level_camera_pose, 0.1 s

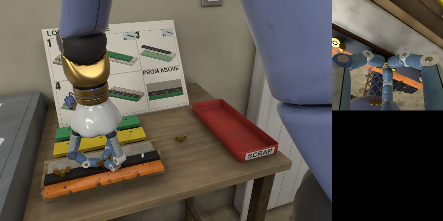R -135 330 396, 0 100 0, 95 0 32, 10, tips 0 -14 132, 9 4 131, -12 7 132. Base. Camera 381, -1 46 89, 100 2 0
R466582349500600500595500532010t500500500i500500500m500500500 B500500500

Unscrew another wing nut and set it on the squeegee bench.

R466582349500600500567500574000t500505496i492497494m511494492
